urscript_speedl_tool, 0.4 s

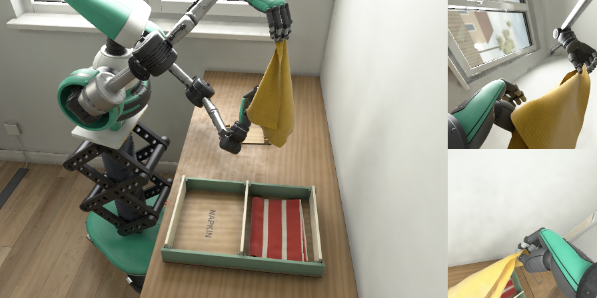R 165 448 1005, 28 91 -29, 63 -41 -66, 0, tips 16 50 120, 24 57 126, 4 54 124, -13 51 122, -28 53 109. L 156 695 1073, 85 -53 -5, 28 51 -81, 31, tips 15 -24 124, 21 -69 125, 4 -70 125, -13 -69 122, -27 -71 109. Base. Camera 975, 0 66 75, 100 0 0

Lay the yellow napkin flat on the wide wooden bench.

speedl(in_tool([0.000, 0.000, 0.000, 0.00, 0.00, 0.00]), a=5) # right
rq_move(255) # right
set_thumb([0.000, 0.000, 0.000]) # right
set_index([0.000, 0.000, 0.000]) # right
set_middle([0.000, 0.000, 0.000]) # right
set_ring([0.000, 0.000, 0.000]) # right
set_little([0.000, 0.000, 0.000]) # right
speedl(in_tool([-0.001, 0.007, 0.002, 0.00, 0.00, 0.00]), a=5) # left
rq_move(228) # left
set_thumb([0.000, -0.021, 0.000]) # left
set_index([0.000, 0.014, 0.000]) # left
set_middle([0.000, 0.022, 0.000]) # left
set_ring([0.000, 0.015, 0.000]) # left
set_little([0.000, 0.015, 0.000]) # left
set_base([0.000, 0.000, 0.000])
